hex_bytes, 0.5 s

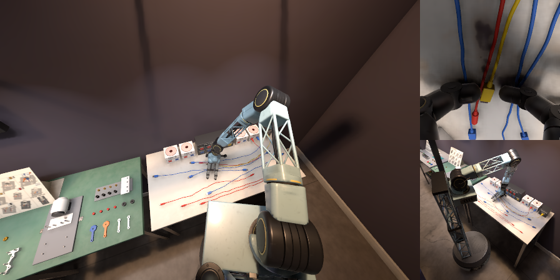R 0 1087 567, -23 97 -5, 8 -3 -100, 24, tips 0 -24 158, 30 125 157, 0 22 160, -30 115 165. Base. Head 6 53. Camera 1994, 0 80 61, 100 0 0

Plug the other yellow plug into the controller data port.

81780B7FC800800800E9080083E7FF8008008008007BC7FE80082E7D8800800800800800
